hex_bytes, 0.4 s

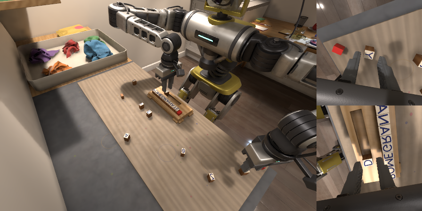R 50 436 523, 0 100 0, -77 0 -64, 27. L 293 444 162, 0 100 0, -99 0 -13, 32. Base. Camera 513, 1 73 68, 100 -2 0

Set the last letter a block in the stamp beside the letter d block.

903B5E749807805630BCF800800800800800800B5A800800800
